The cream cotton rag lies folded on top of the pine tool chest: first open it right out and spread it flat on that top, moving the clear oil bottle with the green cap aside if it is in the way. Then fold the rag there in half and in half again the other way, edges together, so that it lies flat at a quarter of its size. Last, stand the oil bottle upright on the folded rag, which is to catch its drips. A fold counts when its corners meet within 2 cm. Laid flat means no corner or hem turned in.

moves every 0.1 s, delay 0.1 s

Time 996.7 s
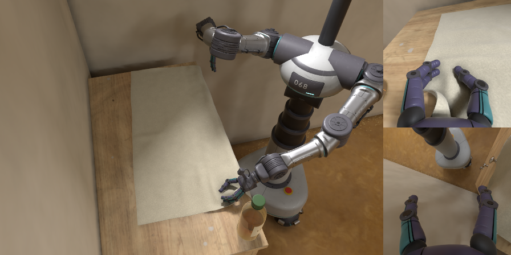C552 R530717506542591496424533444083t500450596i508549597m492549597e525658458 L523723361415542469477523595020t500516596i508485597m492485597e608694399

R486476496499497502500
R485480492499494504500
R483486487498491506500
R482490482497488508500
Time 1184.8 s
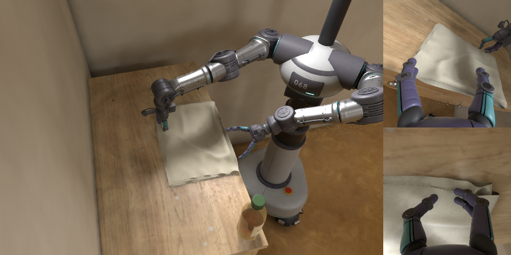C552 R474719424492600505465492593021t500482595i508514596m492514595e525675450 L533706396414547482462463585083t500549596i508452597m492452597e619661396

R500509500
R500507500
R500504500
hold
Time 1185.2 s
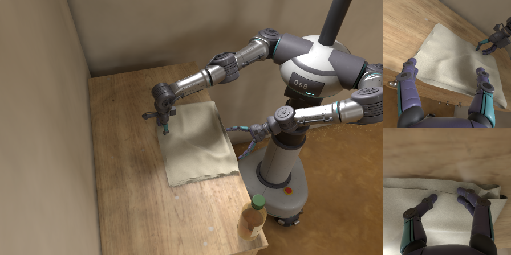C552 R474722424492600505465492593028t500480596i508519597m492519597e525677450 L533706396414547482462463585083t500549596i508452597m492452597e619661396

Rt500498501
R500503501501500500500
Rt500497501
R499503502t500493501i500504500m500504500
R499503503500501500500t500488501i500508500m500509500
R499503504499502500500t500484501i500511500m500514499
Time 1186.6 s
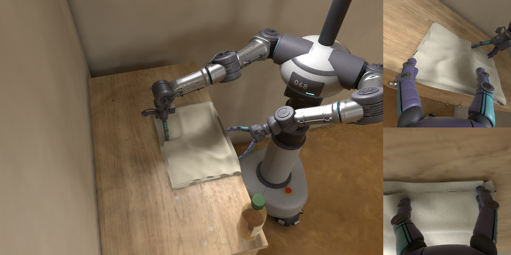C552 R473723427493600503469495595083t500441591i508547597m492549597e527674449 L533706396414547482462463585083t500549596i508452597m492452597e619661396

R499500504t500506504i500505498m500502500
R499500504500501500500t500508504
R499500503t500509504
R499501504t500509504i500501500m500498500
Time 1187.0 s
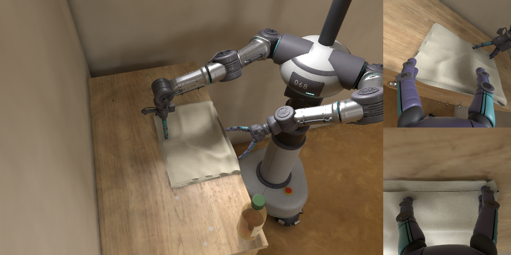C552 R473723428493600502470496595083t500445593i508552595m492552596e527673449 L533706396414547482462463585083t500549596i508452597m492452597e619661396

R499501504500500500500t500509504i500498501
R499501504t500509504i500497501
R499501504500501500500t500509504i500496501m500499500
R499501504t500509504i500497501
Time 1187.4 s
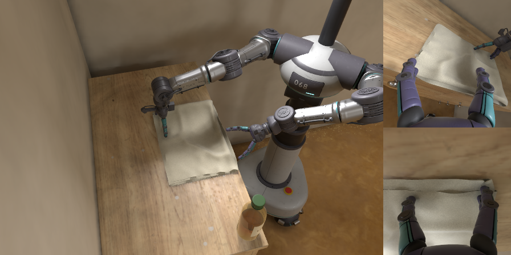C552 R472722430493600502470496595083t500448595i508551596m492549596e527672449 L533706396414547482462463585083t500549596i508452597m492452597e619661396

R499502504
R499502504t500508504
hold
R500502502500501500500
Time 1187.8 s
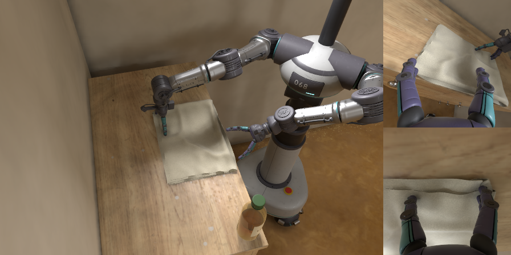C552 R472722431493600501471497596083t500449596i508549597m492549597e527672449 L533706396414547482462463585083t500549596i508452597m492452597e619661396

R500502502t500509503
R499502501501500500500
Rt500509503
hold
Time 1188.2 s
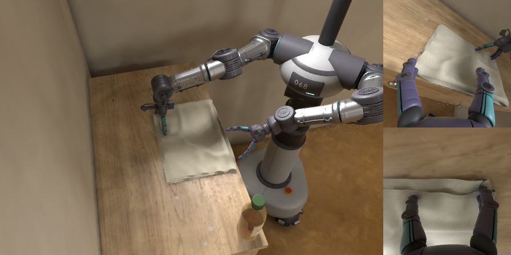C552 R472722431493600501471497596083t500450596i508549597m492549597e527672449 L533706396414547482462463585083t500549596i508452597m492452597e619661396

R500502501
R500496501
R500486501
R502477501t500505501
R506473502t500496499i500501500
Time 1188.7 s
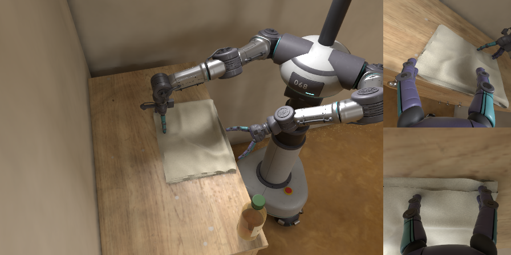C552 R472719432493600501471497596081t500456599i508549597m492549597e527670449 L533706396414547482462463585083t500549596i508452597m492452597e619661396

R509470503t500493497
R512468503
R510476503t500496498
hold
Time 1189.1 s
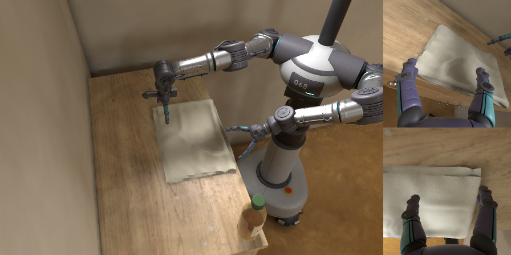C552 R476705433493600501471497596083t500451596i508550597m492549597e533660449 L533706396414547482462463585083t500549596i508452597m492452597e619661396

Rt500499500
R500500500
hold
hold
R501495515e503488505 L506499485495496502500
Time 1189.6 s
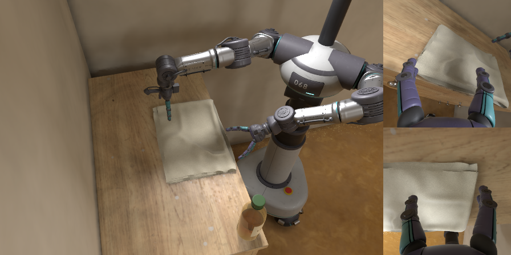C552 R477704433493600502471496596083t500450596i508550597m492549597e533660449 L533706396414547482462463585083t500549596i508452597m492452597e619661396

R502490530 L513497469489492503500
R503488535 L515496465487490504500
R501489535 L514497465487490504500
R501490535 L514498465488491504500
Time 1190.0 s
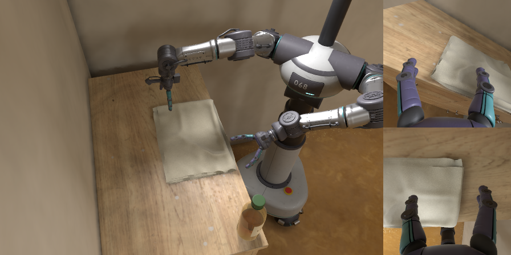C552 R477701443493600501471497596083t500450596i508550597m492549597e535654451 L537705385415541468455472585083t500549596i508452597m492452597e623663393

R502489535 L514497464487490504500
R502488535 L514498464487490504500
R501488535 L514498464487490503500
R501489535 L514498465488490503500
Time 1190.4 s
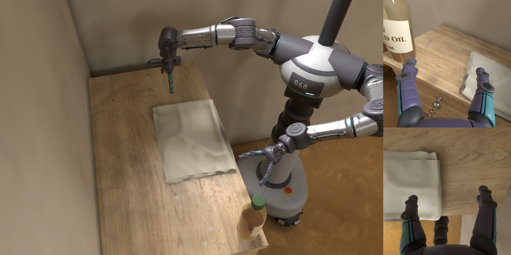C552 R478696459493600501471497596083t500450596i508550597m492549597e536647456 L543704369419527449444485581083t500549596i508452597m492452597e628668389

R502490533 L514497465488490504500
R501494520 L514497465487491504500
R500498506 L513498467488491504500
R500499500 L508499479493494502500
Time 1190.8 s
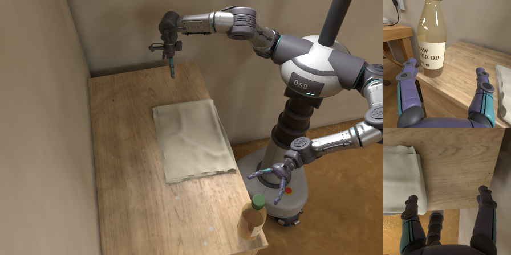C552 R479692472493600501471497596083t500450596i508550597m492549597e536643461 L550703353426512433433497574083t500549596i508452597m492452597e630672387

hold
hold
hold
L488501488
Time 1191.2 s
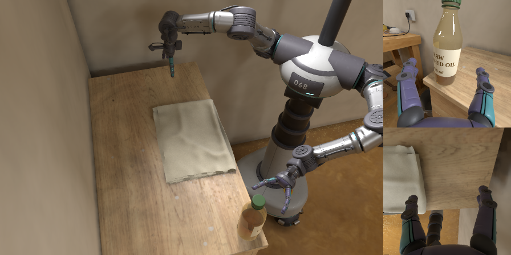C552 R479692472493600502471497596083t500450596i508550597m492549597e536643462 L552703348430506429429500570083t500549596i508452597m492452597e630674387

L476502475
L474502473
L477501477
L481500481
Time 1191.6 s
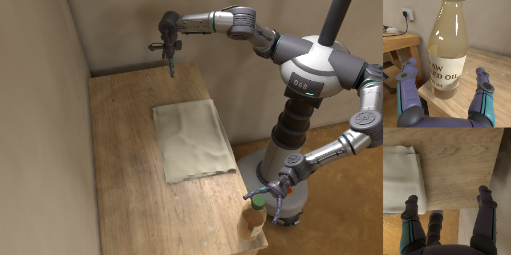C552 R478692472493600502471496596083t500450596i508550597m492549597e536643461 L543703339430506429429500570083t500549596i508452597m492452597e621680390

L486500485
L494500491
hold
hold
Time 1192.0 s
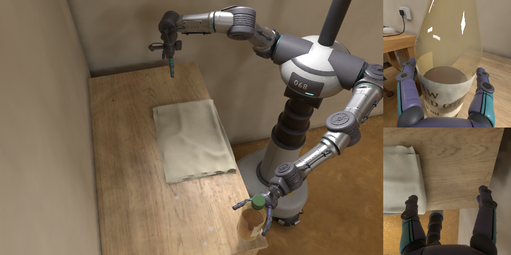C552 R478692472493600502471496596083t500450596i508550597m492549597e536643461 L537704333430506429429500571083t500549596i508452597m492452597e610688397

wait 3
L500499500
hold
hold
Lt500499500i500501500m500502500
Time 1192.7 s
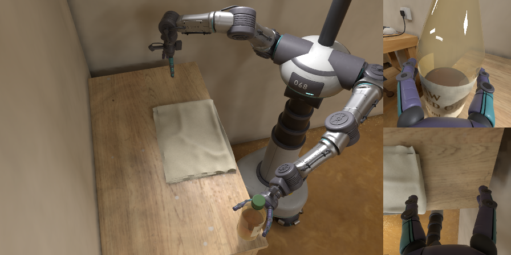C552 R479692472493600502471496596083t500450596i508550597m492549597e536643461 L537704333430506429429500570083t500548596i508452597m492453597e610689397

Lt500495500i500504500m500505500
Lm500505500
Lt500496500i500504500m500505500
Lt500497500i500504500m500505500
Lt500497500m500505500
Lt500497499i500503499m500505500
Lt500497499i500503499m500505500
Lt500497500i500504500m500505500
Lt500497500i500505500m500505500
Lt500497500i500505500m500505500
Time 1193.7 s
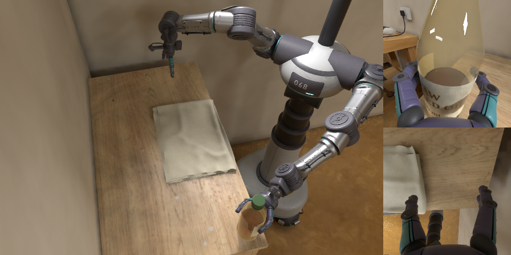C552 R479692472493600502471496596083t500450596i508550597m492549597e536643461 L537704333430506429429500570064t500539596i508462597m492465597e610689397

Lt500497500i500505500m500505500
Lt500497500i500505500m500501500
Lt500496500i500505500m500499500
Lt500501500i500505500
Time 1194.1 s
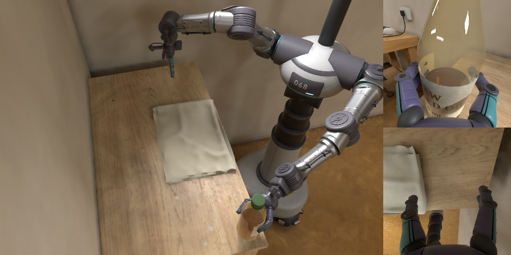C552 R479692472493600502471496596083t500450596i508550597m492549597e536643461 L537704333430506429429500570057t500536596i508467597m492468597e610689397

Lt500494500m500506500
Lt500480499i500515499m500516499
Lt500468493i500524496m500525496
Lt500467491i500527494m500527494
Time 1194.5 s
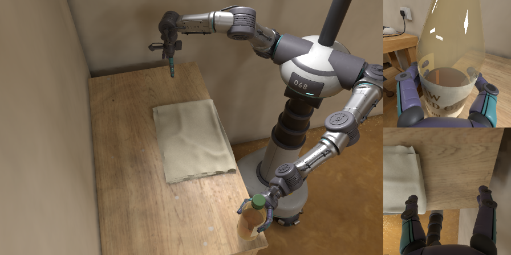C552 R479692472493600502471496596083t500450596i508550597m492549597e536643461 L537704333430506429429500570054t500534596i508469597m492469597e610689397

Lt500467490i500528493m500528493
Li500529493m500529493
hold
hold
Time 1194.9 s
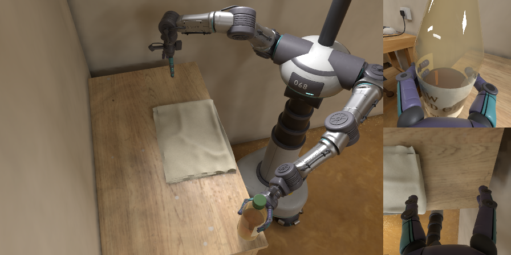C552 R478692472493600502471496596083t500450596i508550597m492549597e536643461 L537704333430506429429500570051t500532596i508469597m492469597e610689397

L500485504
L498473510
L496473517500502500500
L492479524500505500500
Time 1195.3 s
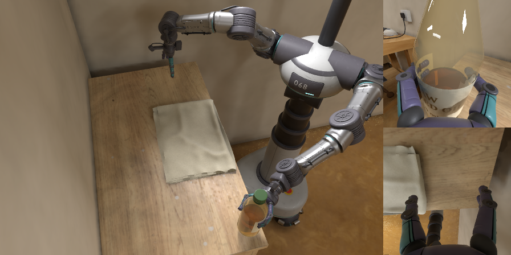C552 R479692471493600502471496596083t500450596i508550597m492549597e536643461 L537698335430506429429500570051t500531595i508469597m492469597e612682395

L487487534500507500500
L483494542500509500500
L480498546500511500500
L479499548500511500500
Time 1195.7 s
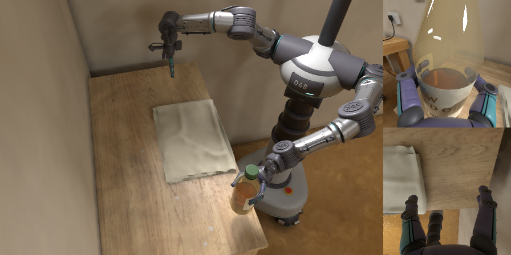C552 R479692472493600502471496596083t500450596i508550597m492549597e536643461 L531692349423506437436500577051t500531595i508469597m492469597e614673395

L479499548500511501500
L479499548500512500500
L480499548500512500500
L480499548500511500500
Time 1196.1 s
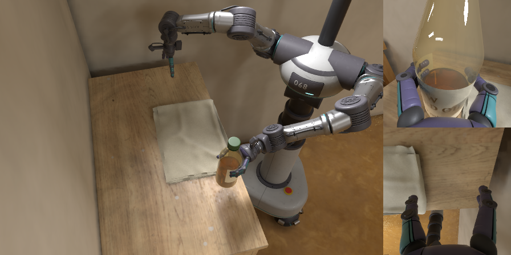C552 R478692472493600502471496596083t500450596i508550597m492549597e536643461 L521692371413506451451500587051t500531595i508469597m492469597e611671398

L479499547500511500500
L479499547500511500500
L480500547500511500500
L480500547500511500500
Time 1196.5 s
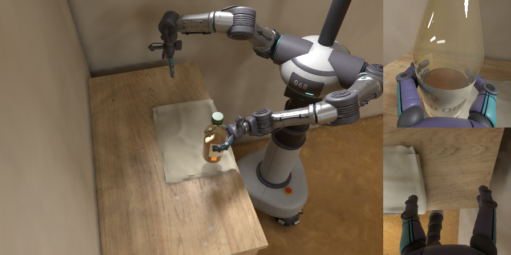C552 R478692472493600502471496596083t500450596i508550597m492549597e536643461 L512692392406506466466500594051t500531595i508469597m492469597e605671403

L482502543500509500500
L485506537500507500500
L488512528500505500500
L492515519e491517509
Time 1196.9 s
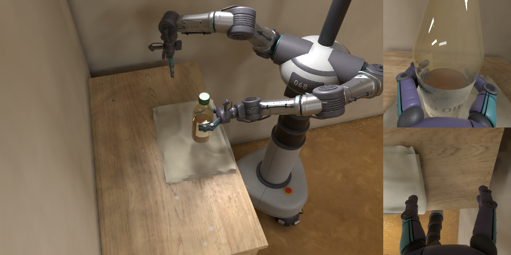C552 R478692472493600502471496596083t500450596i508550597m492549597e536643461 L504694411402506480480500598051t500531595i508469597m492469597e598673411

L497509510
L500502503
hold
hold
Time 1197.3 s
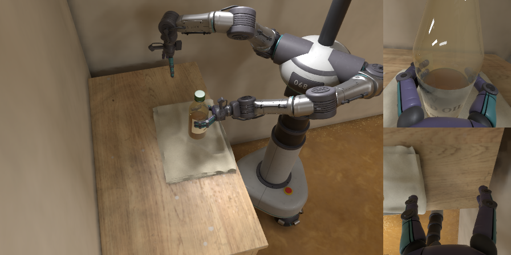C552 R478692472493600502471496596083t500450596i508550597m492549597e536643461 L502698417402506482482500598051t500531595i508469597m492469597e595678414

L500504500500500499500
L500508500501500498500
L500507500501500498500
L501505500e500507498
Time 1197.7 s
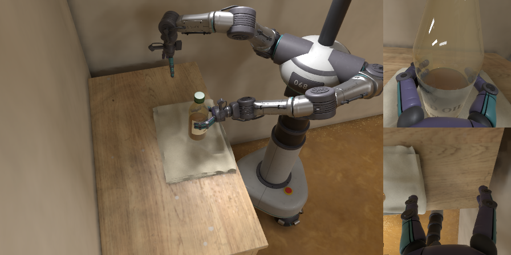C552 R478692472493600502471496596083t500450596i508550597m492549597e536643461 L501700417402507482482500598051t500531595i508469597m492469597e595679414

L501504500e501508497
L500503500e501505499
Le501504499
hold
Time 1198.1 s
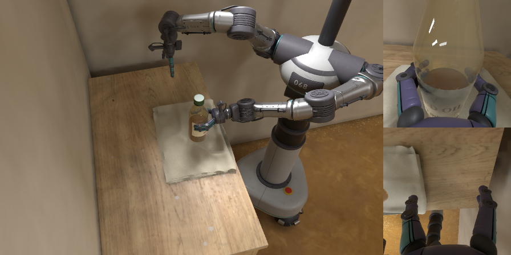C552 R478692472493600502471496596083t500450596i508550597m492549597e536643461 L502702417402508482482500598051t500531595i508469597m492469597e595681413

hold
hold
L501500500
L501501500
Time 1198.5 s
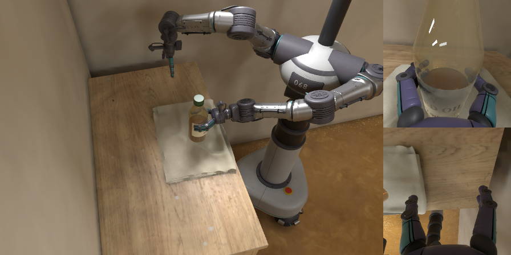C552 R478692472493600502471496596083t500450596i508550597m492549597e536643461 L501702417402508482482500598051t500531595i508469597m492469597e595682413

L500501500
hold
L500500501
hold
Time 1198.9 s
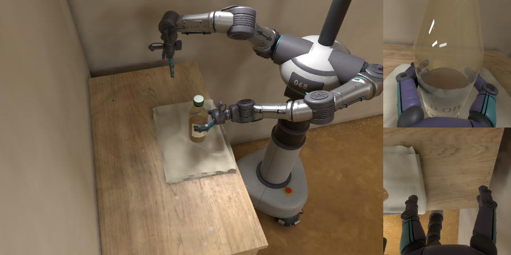C552 R478692472493600502471496596083t500450596i508550597m492549597e536643461 L501703417402508482482500598051t500531595i508469597m492469597e595683413

L501500500
hold
Lt500476495i500523496m500523496
Lt500491500i500508500m500508500
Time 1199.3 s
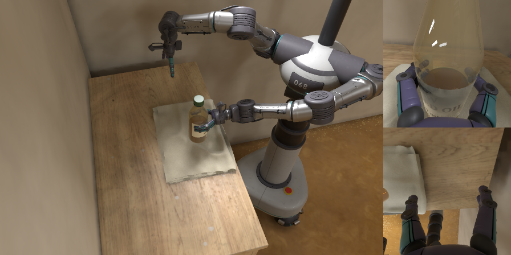C552 R479692472493600502471496596083t500450596i508550597m492549597e536643461 L502703417402508482482500598051t500531595i508469597m492469597e595683413

Lt500501500i500499500m500499500
hold
hold
Lt500499500i500500501m500500501
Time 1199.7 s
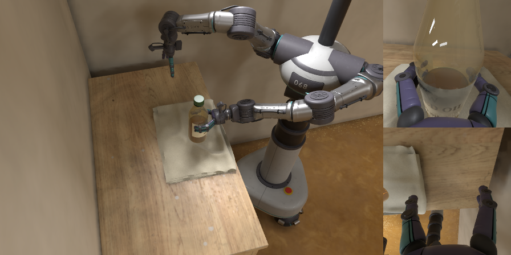C552 R479692472493600502471496596083t500450596i508550597m492549597e536643461 L502703417402508482482500598055t500534595i508467597m492467597e595683413

Lt500502500i500498500m500498500
Lt500507500i500494500m500494500
Lt500511500i500491500m500491500
Lt500511501i500489500m500490500
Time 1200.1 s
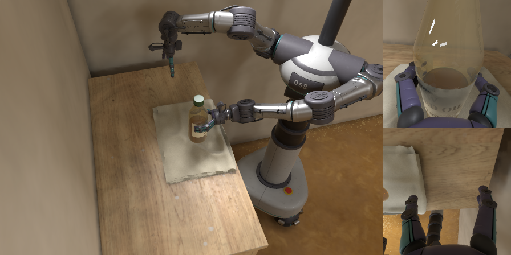C552 R479692472493600502471496596083t500450596i508550597m492549597e536643461 L502703417402508482482500598060t500536595i508465597m492464597e595683413

Lt500510501i500489500m500490500
hold
Lt500503500
hold
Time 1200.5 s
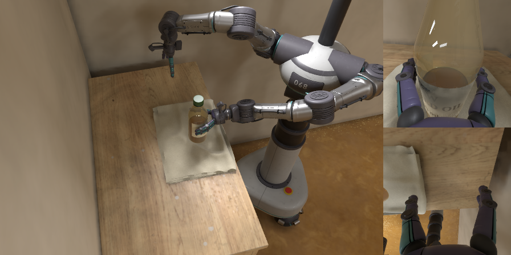C552 R479692472493600502471496596083t500450596i508550597m492549597e536643461 L502703417402508482482500598083t500549596i508451597m492451597e595683413

hold
hold
L513499503
L526498505
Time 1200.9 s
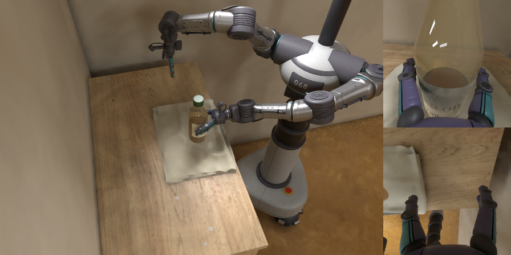C552 R479692472493600502471496596083t500450596i508550597m492549597e536643461 L502703417402508482482500598083t500550596i508450597m492451597e595683413

L530496505
L530496505
L531495503
L534493499
